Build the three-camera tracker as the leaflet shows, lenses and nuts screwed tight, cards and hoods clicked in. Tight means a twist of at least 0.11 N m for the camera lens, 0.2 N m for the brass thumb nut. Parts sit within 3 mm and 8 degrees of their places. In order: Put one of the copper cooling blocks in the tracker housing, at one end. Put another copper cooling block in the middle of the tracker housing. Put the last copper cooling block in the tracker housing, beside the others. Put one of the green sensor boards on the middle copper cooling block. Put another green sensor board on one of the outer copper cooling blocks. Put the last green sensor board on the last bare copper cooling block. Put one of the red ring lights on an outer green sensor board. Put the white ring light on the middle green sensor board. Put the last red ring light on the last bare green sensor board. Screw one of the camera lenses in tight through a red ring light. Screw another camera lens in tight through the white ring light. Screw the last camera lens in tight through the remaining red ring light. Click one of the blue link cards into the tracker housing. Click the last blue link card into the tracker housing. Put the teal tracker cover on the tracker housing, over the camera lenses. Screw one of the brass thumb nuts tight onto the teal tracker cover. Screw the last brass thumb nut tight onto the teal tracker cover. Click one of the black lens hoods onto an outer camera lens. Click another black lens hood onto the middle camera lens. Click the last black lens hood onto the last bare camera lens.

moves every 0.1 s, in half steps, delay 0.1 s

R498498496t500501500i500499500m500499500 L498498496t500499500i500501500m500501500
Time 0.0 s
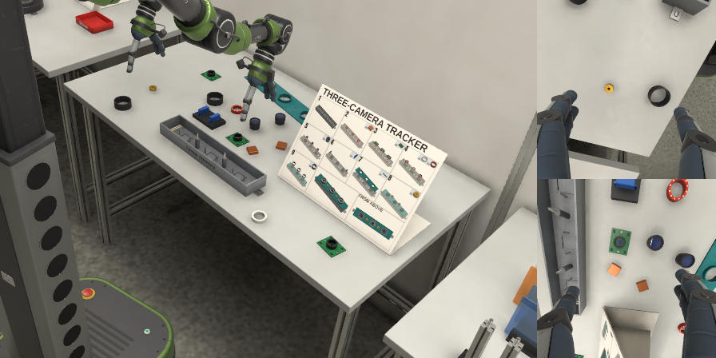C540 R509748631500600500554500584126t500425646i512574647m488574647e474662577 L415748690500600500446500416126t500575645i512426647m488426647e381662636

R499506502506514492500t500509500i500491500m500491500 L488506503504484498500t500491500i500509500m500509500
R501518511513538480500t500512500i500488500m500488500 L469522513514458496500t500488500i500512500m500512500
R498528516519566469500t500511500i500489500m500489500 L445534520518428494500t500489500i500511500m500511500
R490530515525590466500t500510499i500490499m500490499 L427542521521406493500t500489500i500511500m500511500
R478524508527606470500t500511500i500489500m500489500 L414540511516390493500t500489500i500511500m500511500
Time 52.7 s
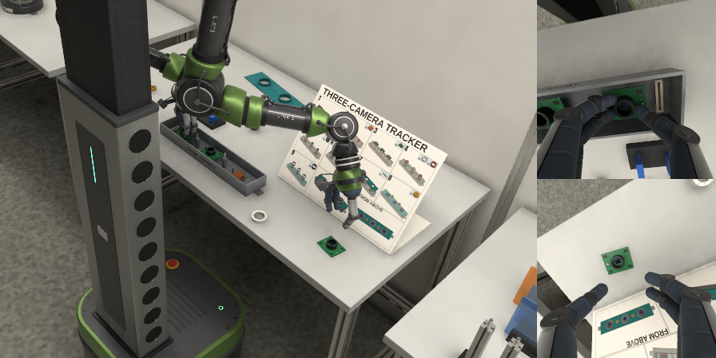C540 R563760528499600501460498592051t500466646i512533647m488534647e473687548 L453775632501600499449501586023t500518644i512478647m488479647e384684630

R487544473499432496500 L497474500t500511501i500492500m500492500
R494536486499454496500 L500446503t500522501i500484500m500485500
L507422513t500517501i500487500m500487500
L528414540t500510500
L548420571t500502500
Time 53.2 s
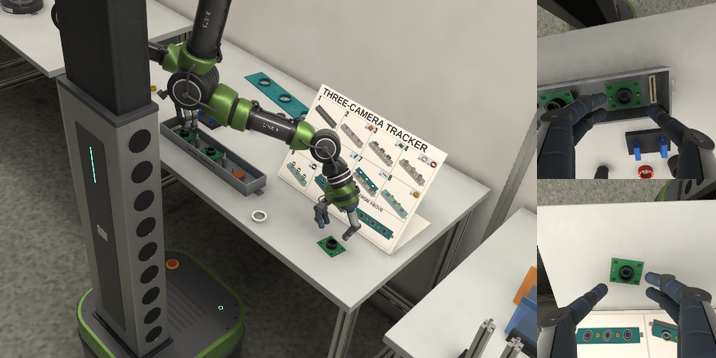C540 R561768522500600501425499566051t500466646i512533647m488534647e468686553 L454765633501600499449501586057t500538646i512464647m488464647e381683630

L565442599501500501500m500499500
L575464614
L578486623
L578500623504502501500
L568512607
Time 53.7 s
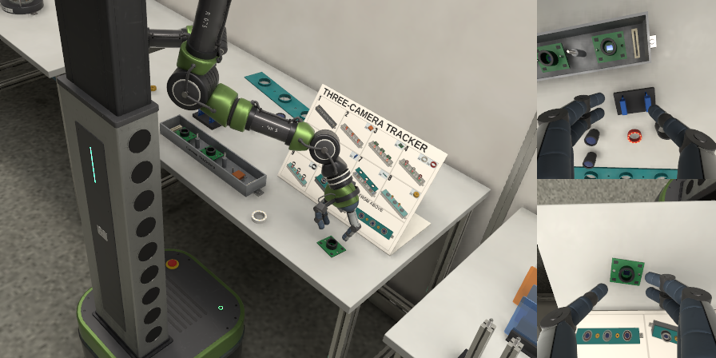C540 R561768522500600501425500566051t500466646i512533647m488534647e468686553 L468756654500600498449502586060t500539646i512463647m488462647e391686621

L554520585
L533518552
hold
L504504507
L501500501
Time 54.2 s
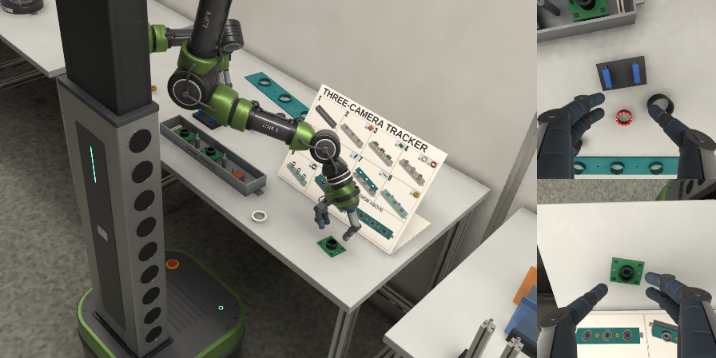C540 R561768522500600500425500566051t500466646i512533647m488534647e468686553 L476759668499600500450500587060t500539646i512463647m488462647e406689622

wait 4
R497500500
hold
hold
R497520500t500505500i500495500m500495500
R499538499
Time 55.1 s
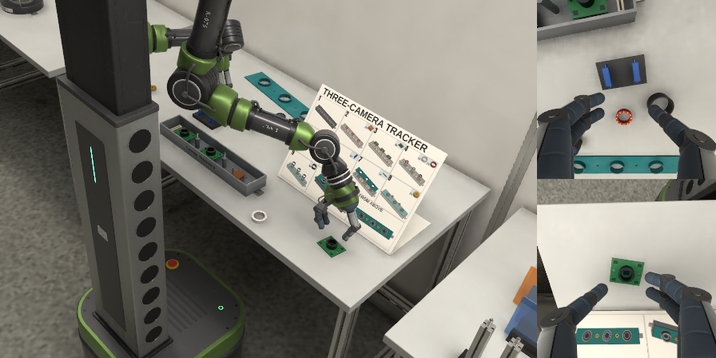C540 R561768522500600500425500566051t500466646i512533647m488534647e468686553 L477759668500600500450500587060t500539646i512463647m488462647e406689623

R499552499t500505500i500495500m500495500
R500554497t500505500i500495500m500495500
R499546499499500501500t500505500i500495500m500495500
R499532499t500506500i500495500m500494500
R499518499t500505500i500495500m500495500
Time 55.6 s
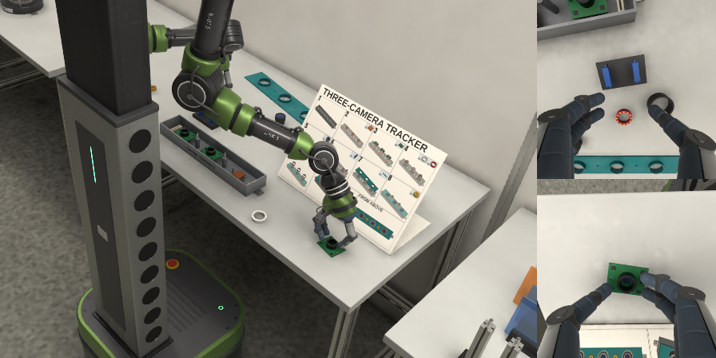C540 R561777522500600500425500566036t500473646i512526647m488527647e471687552 L477759668500600500450500587060t500539646i512463647m488462647e406689623

Rt500506500i500495500m500495500
R497502500t500505500i500495500m500495500
Rt500506500i500495500m500495500
Rt500501500i500495500m500499500
Rt500504499i500498499m500497499
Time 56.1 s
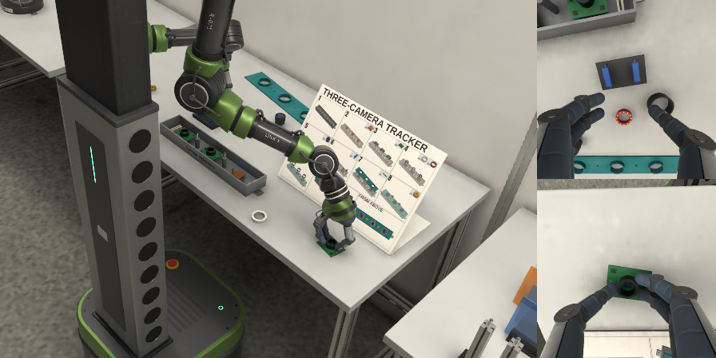C540 R561779522499600500425500566023t500479646i512519647m488521647e472687552 L476759668500600500450500587060t500539646i512463647m488462647e406689623

Rt500508497i500495498m500494498
Rt500511495i500494497m500492497
Rt500508497i500495498m500494498
Rt500508497i500494498m500492497
R499492499m500492498
R499480499
R499460507500510500500t500508498i500493498
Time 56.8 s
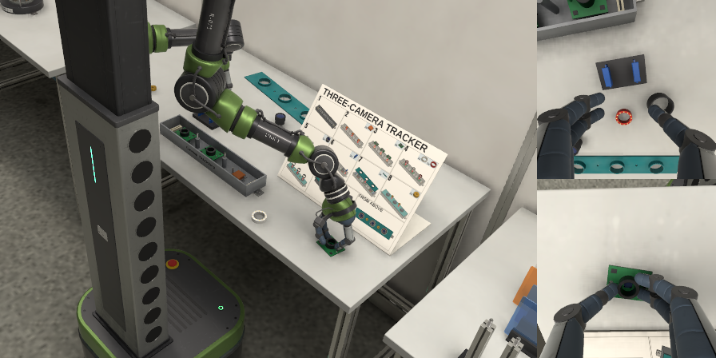C540 R561779522499600500425500566021t500481645i512519646m488520647e472687552 L477759668500600500450500587060t500539646i512463647m488462647e406689623

R497438520500528500500m500491497
R494432551501552501500t500509497
R490444583500574500500t500510497i500492498
R482464606500590500500t500511496m500490497
R472480610499600499500
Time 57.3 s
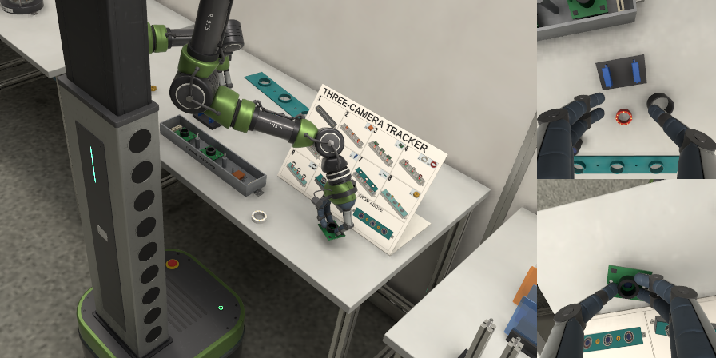C540 R560769529499600501443499582021t500481645i512519646m488520647e469686549 L476759668500600500450500587060t500539646i512463647m488462647e406689623

R461490605500602500500
R451496598500602500500i500492497
R441498591501602501500
R435498585501602499500
R431498578507600493500
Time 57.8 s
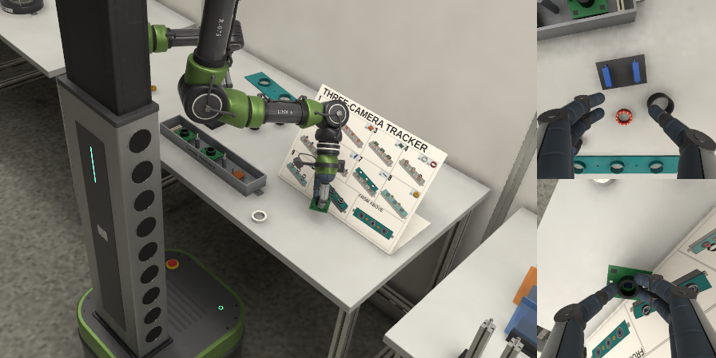C540 R554767549501600501503499600021t500481645i512519646m488520647e475687542 L477759668500600500450500587060t500539646i512463647m488462647e406689623

R429500571514596483500
R427500568521596482500
R424500568524596487500
R421498568524598499500
R418498568520598511500
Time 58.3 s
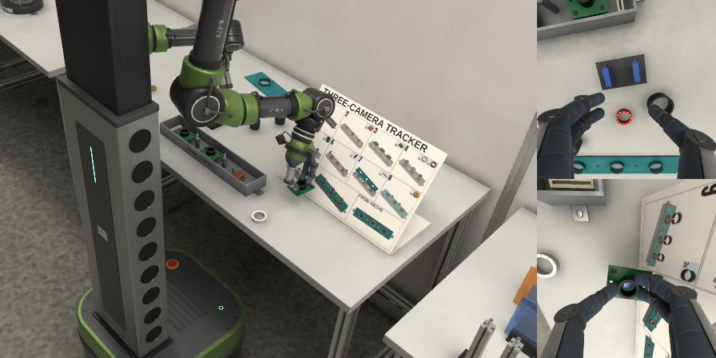C540 R539767566514599505571486569021t500481645i512519646m488520647e471686536 L477759668500600500450500587060t500539646i512463647m488462647e406689623

R417498567511598523500
R415498565499596530500
R405500561494596528500
R391500555496598521500
R377500547499596513500
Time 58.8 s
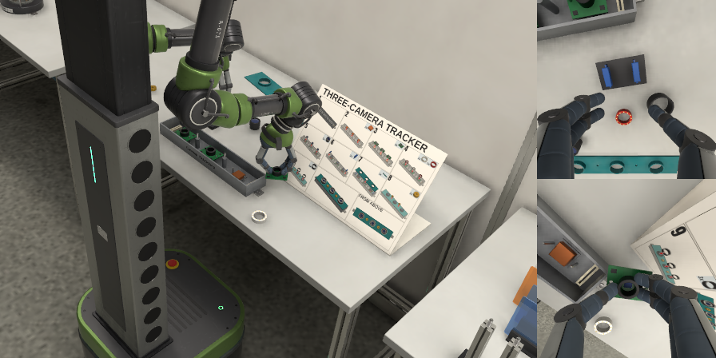C540 R524766579508600503599492514021t500481645i512519646m488520647e470685531 L476759668500600500450500587060t500539646i512463647m488462647e406689623

R371504538501590507500
R387512526504572504500
R419526516504546504500
R455528509503524503500
hold
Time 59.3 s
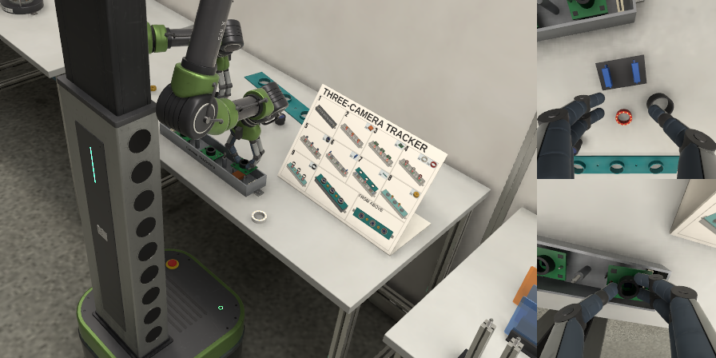C540 R499768587502600498588498453021t500481645i512519646m488520647e469680514 L476759668500600500450500587060t500539646i512463647m488462647e406689623

R493510504
hold
hold
R499500499503500500500
hold
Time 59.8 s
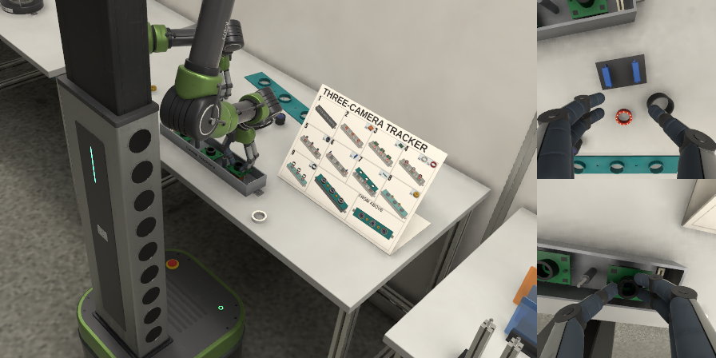C540 R497771588501600499586499450021t500481645i512519646m488520647e470680513 L477759668500600500450500587060t500539646i512463647m488462647e406689623

hold
hold
R500504500499502499500
R501510499
R501514499
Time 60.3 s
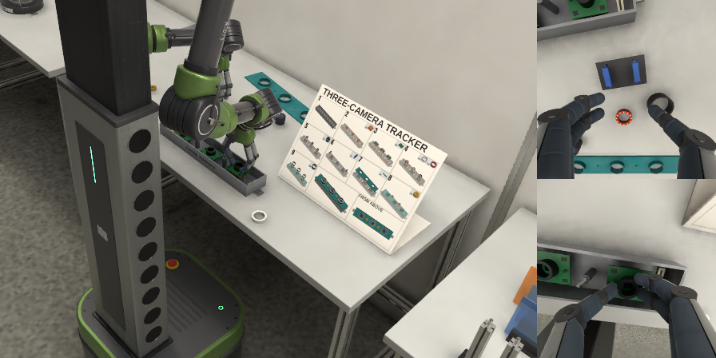C540 R497771588501600500586499449021t500481645i512519646m488520647e470680513 L476759668500600500450500587060t500539646i512463647m488462647e406689623

R501514499
R500514500
R499512499
hold
R500504500
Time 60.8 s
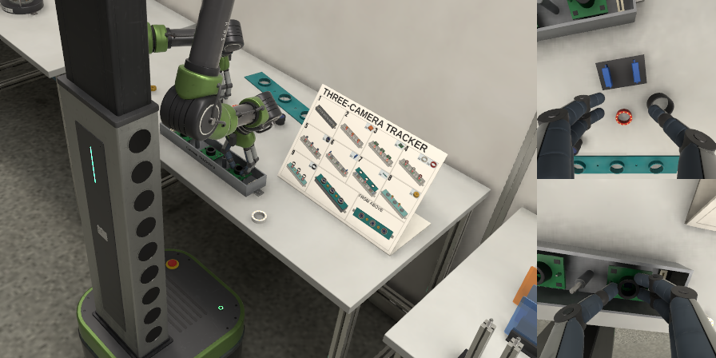C540 R497774588501600499586499449021t500481645i512519646m488520647e470680514 L476759668500600500450500587060t500539646i512463647m488462647e406689623

hold
hold
R500504500t500507498i500493498m500492497 L528500517
R500506500t500502499i500498499m500497499 L555502535
R500504500t500499500i500501500m500501500 L582514551
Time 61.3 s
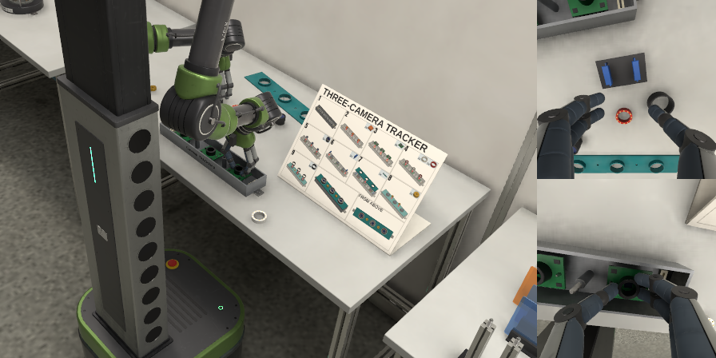C540 R497774588501600499586499449021t500482645i512519646m488521647e470680514 L478759669500600500450500587060t500539646i512463647m488462647e407689623

R500500500t500497500i500502500m500502500 L589530555
R500490500t500496501i500503500m500503500 L569544544
R500476500t500494501i500504500m500504500 L544550527
R499456499500490500500t500485501i500511500m500512500 L518538513
R496442499500476500500t500482501i500515500m500514500
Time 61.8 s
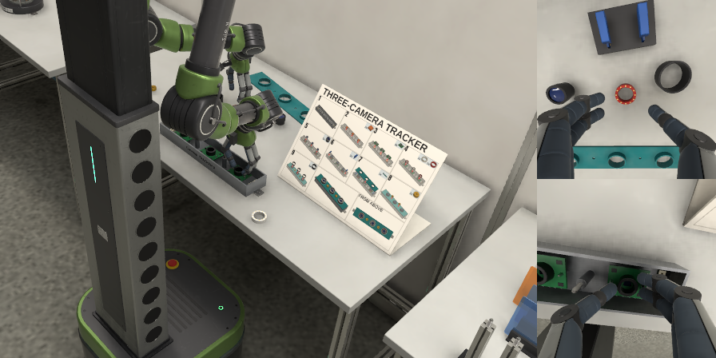C540 R498772588501600499586499449030t500477645i512524647m488525647e470680513 L493767678499600500450500587060t500539646i512463647m488462647e424688630

R496440499500446500500t500486500i500512500 L499506499
R497448500500420500500t500493500
R500456500500406503500
R500462500500410503500 L500500500
R500474500499436501500
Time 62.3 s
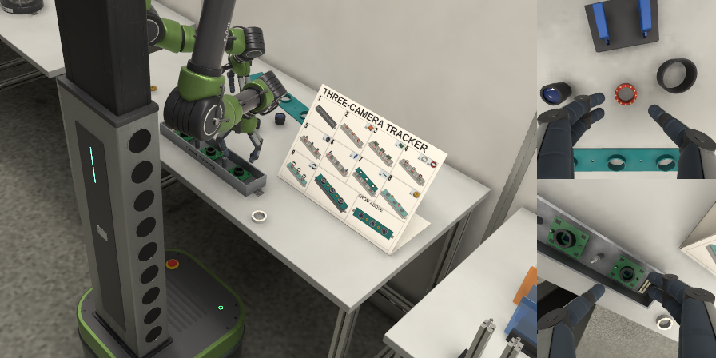C540 R497761588501600500600499492059t500461645i512537647m488538647e472681514 L493768678500600500450500587060t500539646i512463647m488462647e426688631

R499486499499466501500
hold
hold
hold
hold
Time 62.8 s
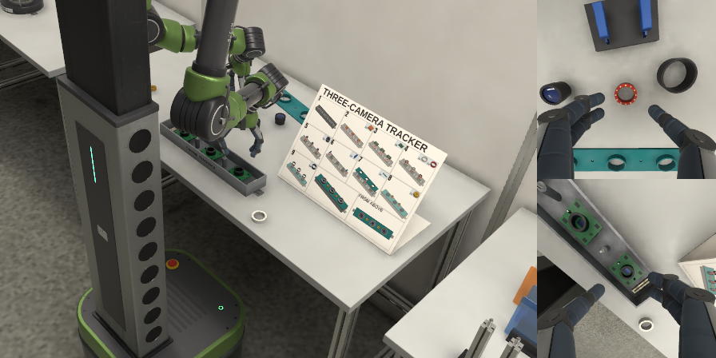C540 R497759588500600500599500513059t500461645i512537647m488538647e475682516 L493768678500600500450500587060t500539646i512463647m488462647e426688631

L499522499t500495500i500505500m500505500
L499542499
L497556497t500495500i500505500m500505500
L497554497t500495500i500505500m500505500
L497546497t500495500i500505500m500505500
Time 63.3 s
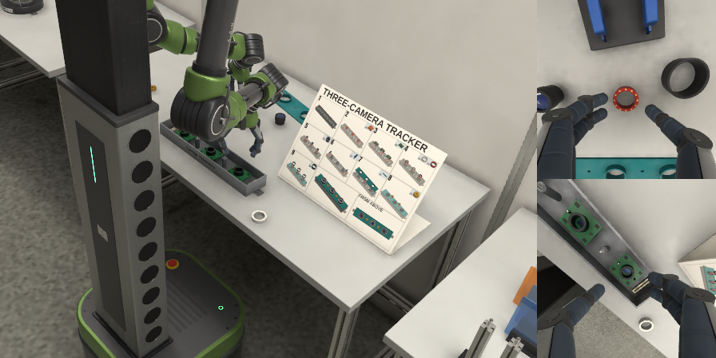C540 R497759588500600500599500513059t500461645i512537647m488538647e475682516 L493775678500600500450500587050t500534646i512467647m488467647e427688631

L496534499t500495500i500505500m500505500
L497520500t500494500i500505500m500505500
Lt500494500i500505500m500505500
Lt500494500i500505500m500505500
Lt500499500i500501500m500502500
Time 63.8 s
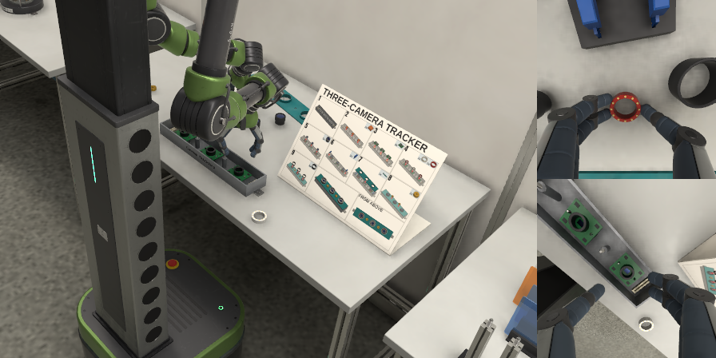C540 R497759588500600500599500513059t500461645i512537647m488538647e475682516 L493780678500600500450500587038t500527646i512473647m488473647e430687632

Lt500496499i500503499m500503499
Lt500493497i500506498m500505498
Lt500490497i500508498m500507498
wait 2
L499488499
L496472496
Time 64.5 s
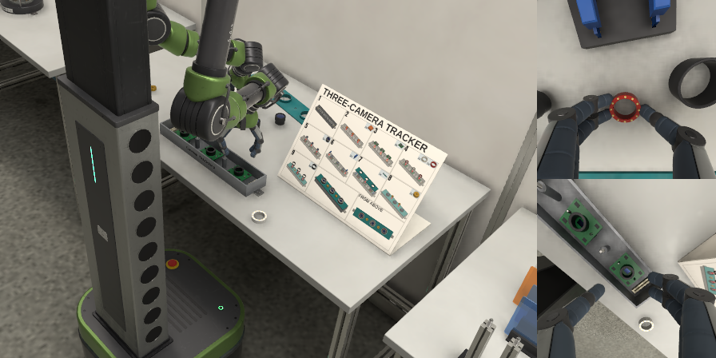C540 R497759588500600500599500513059t500461645i512537647m488538647e475682516 L493780678500600500450500587035t500526645i512474646m488474646e430687632

L486446486
L470430468
L443428435499498499500
L416438405499496499500
L397456383
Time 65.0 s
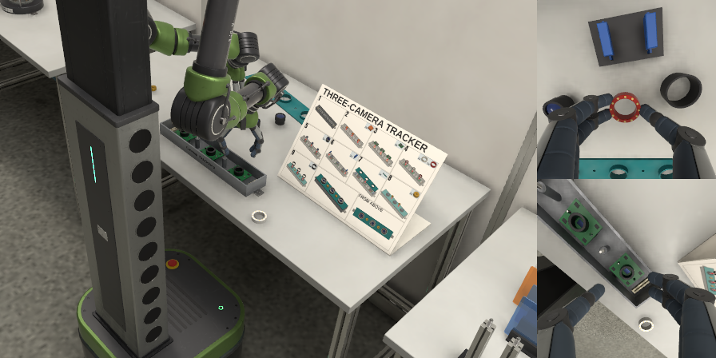C540 R497759588500600500599500513059t500461645i512537647m488538647e475682516 L488769671500600500450500586035t500526645i512474646m488474646e421689628

L387474373499494499500
L384490370497494500500
L384498370497494500500
L391506377497494500500
L402514391
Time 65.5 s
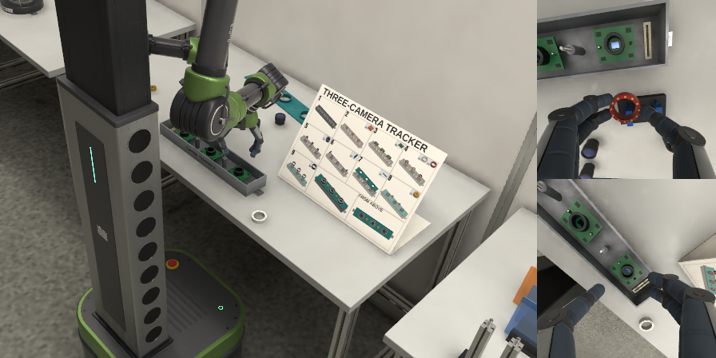C540 R497759588500600500599500513059t500461645i512537647m488538647e475682516 L465765645501600500446501584035t500526645i512474646m488474646e394687623

L426524421
L450532451
L474526475
L489516489
hold
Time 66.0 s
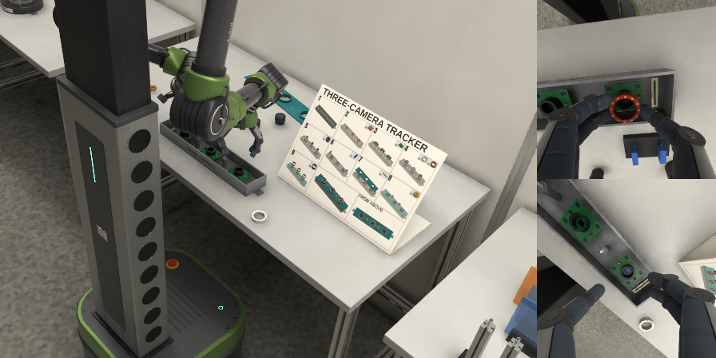C540 R497759588500600500599500513059t500461645i512537647m488538647e475682516 L453770632501600500445501584035t500526645i512474646m488474646e383684630

hold
hold
L499504499499500501500
L500510497
L501514499
L501516499
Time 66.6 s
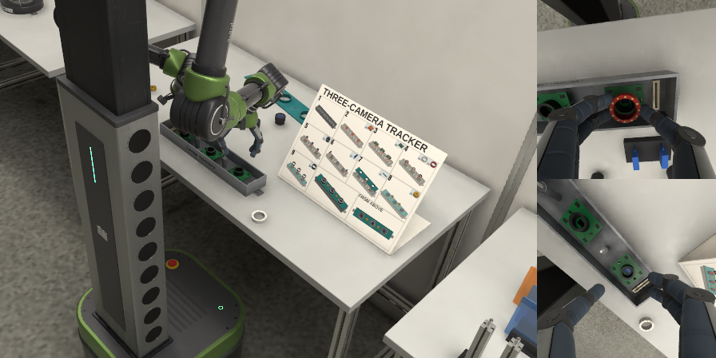C540 R497759588500600500599500513059t500461645i512537647m488538647e475682516 L453771632501600499445502584035t500526645i512474646m488474646e383684630

L500516500
L500516500
L499512499
hold
hold
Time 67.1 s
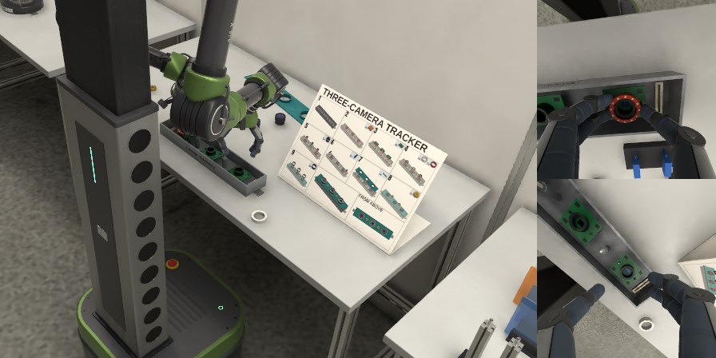C540 R497759588500600500599500513059t500461645i512537647m488538647e475682516 L453774632501600499445502584035t500526645i512474646m488474646e384684630

L499502499
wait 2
R541498493500518500500 L499502499t500496499i500504499m500503499
R586498487500538500500 L499504499t500499500i500501500m500500501
R630498480500562500500 L499502499t500501500i500498500m500498500
R653500471499578499500 L499498499t500502500i500497500m500497500
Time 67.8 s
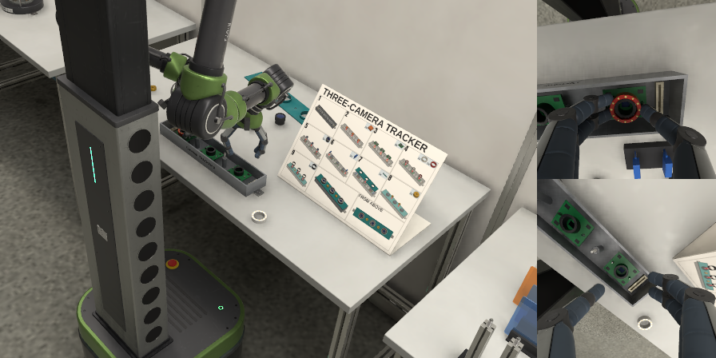C540 R503759587500600500600500505059t500461645i512537647m488538647e472683520 L453774632501600499445502583036t500527645i512474646m488475646e384684630

R664500454499588499500 L499488499t500503500i500495500m500495500
R661500435499590499500 L499472501500498503500t500507500i500494500m500491501
R637500402500584494500 L499440510501492501500m500491501
R606498374501574490500 L497412525500480500500m500496501
R559498353503558483500 L490408564500462500500m500499500
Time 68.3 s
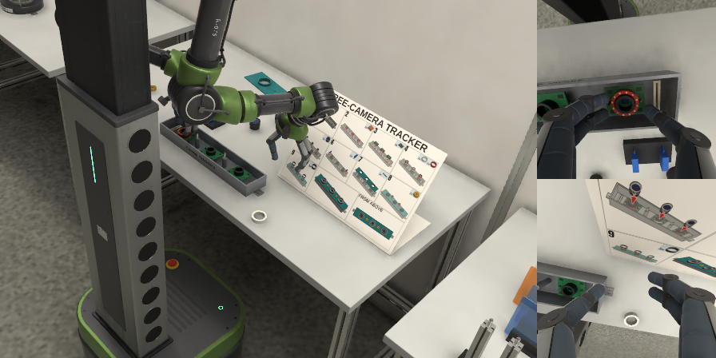C540 R531759580499600501589501454059t500461645i512537647m488538647e470686540 L453772632500600498445501583047t500532646i512468647m488468646e383684630

R517498344500544477500 L482422603500442500500i500499500
R463500361497528480500 L475448633501426501500
R422500388493514484500 L469472647503416500500
R385506428493504496500 L454488651506406500500
R361516466494496508500 L427496650507398499500
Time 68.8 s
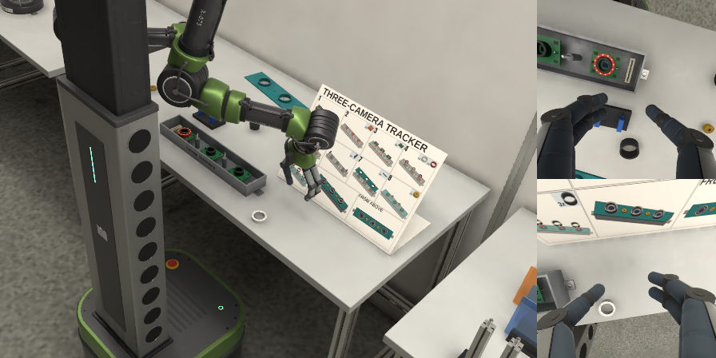C540 R537759549511599501567493426059t500461645i512537647m488538647e461683555 L450756652501600498416502554052t500535645i512466646m488466647e385684615

R368534493496492518500 L396498633510392499500
R400552504499492521500 L363500606508390500500
R438552506500494517500 L340500575506392503500
R470536501500496511500 L328502548499398504500
L335508527496412504500
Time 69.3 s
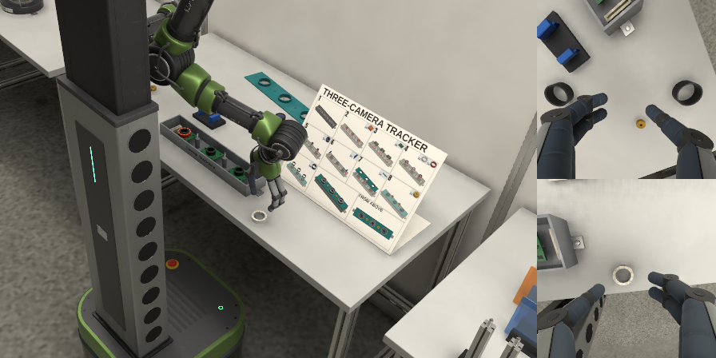C540 R514766545503600500569498428059t500461645i512537647m488538647e452678565 L429756678503600503401503483052t500535645i512466646m488466647e402686606

L356520517493430504500
L394522510496452504500
L438518506499472504500
hold
R499500499
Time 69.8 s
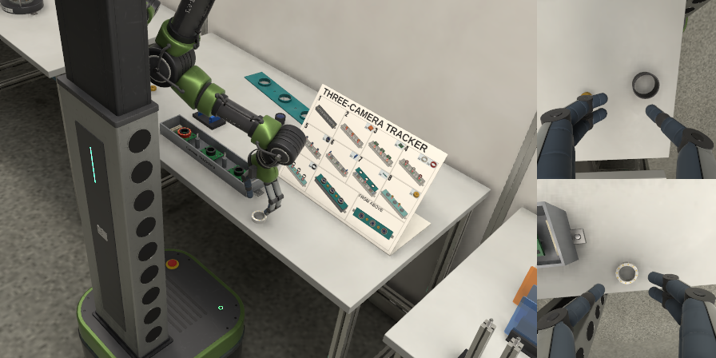C540 R513768545500600500570500429059t500461645i512537647m488538647e452679564 L403759682501600500420501441052t500535645i512466646m488466647e413687608

hold
hold
hold
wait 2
L500500500
hold
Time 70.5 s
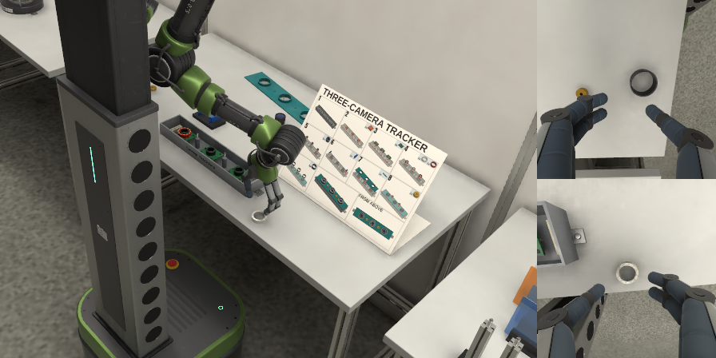C540 R512768545500600500570500429059t500461645i512537647m488538647e452679564 L401759682500600500421500439052t500535645i512466646m488466647e413688608

hold
R501522499t500505500i500495500m500495500
R503544500
R503558500t500505500i500495500m500495500
R503558500t500505500i500495500m500495500
R503546500t500505500i500495500m500494500
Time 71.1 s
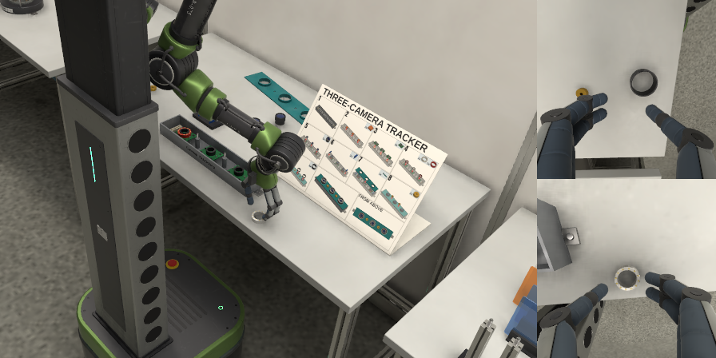C540 R513775546500600500570500429049t500466646i512533647m488533647e454680563 L401759683500600500421500439052t500535645i512466646m488466647e413688609

R500534500t500505500i500495500m500494500
R500520500t500505500i500495500m500494500
Rt500505500i500495500m500494500
Rt500505500i500495500m500494500
Rt500500499i500495500m500499500
Rt500503499i500498499m500497499
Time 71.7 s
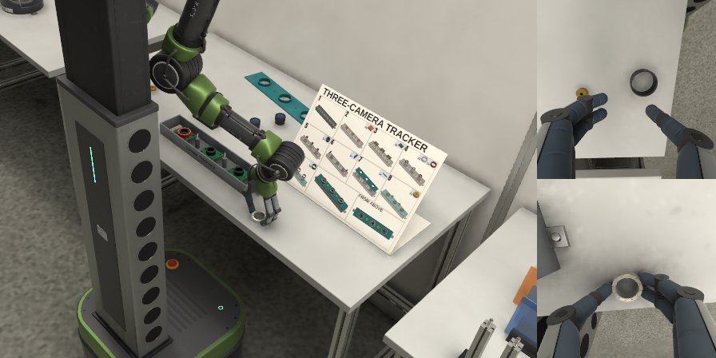C540 R513780546500600499570500429036t500473646i512526647m488526647e457681562 L401759683500600500421500439052t500535645i512466646m488466647e413687609

Rt500507498i500496498m500494498
Rt500511497i500494498m500492498
hold
Rt500509498
hold
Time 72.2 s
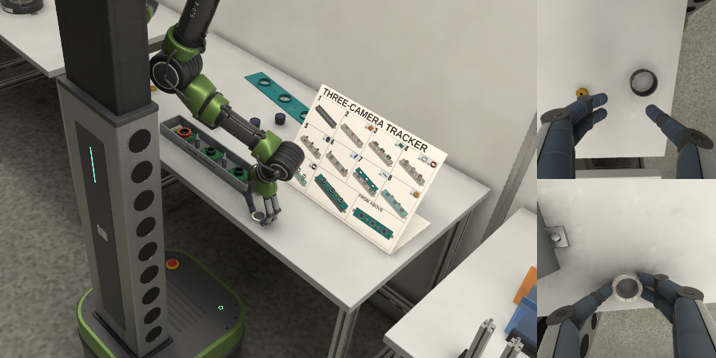C540 R513780546500600499570499429034t500474645i512525646m488525647e457681562 L401759683500600500421500439052t500535645i512466646m488466647e413688609

R500494500
R500482500
R506462497503498500500
R514438497501496501500
R541424496500492494500
R578422496497490486500
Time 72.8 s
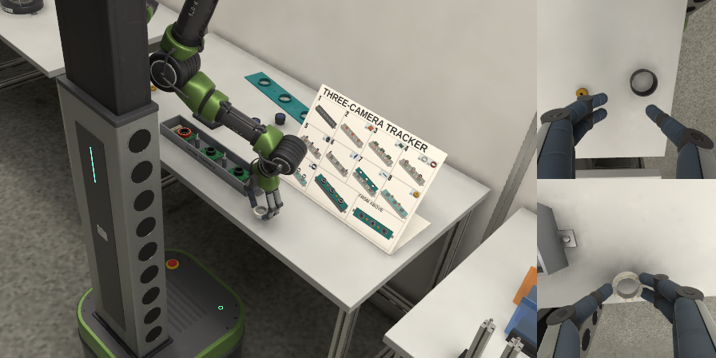C540 R514775546500600500571500429034t500474645i512525646m488525647e455681562 L402759683500600500421500439052t500535645i512466646m488466647e413688609

R615436496499486479500
R643458498497484477500
R639478522500484483500
R608490565503484494500
R555496606504484507500
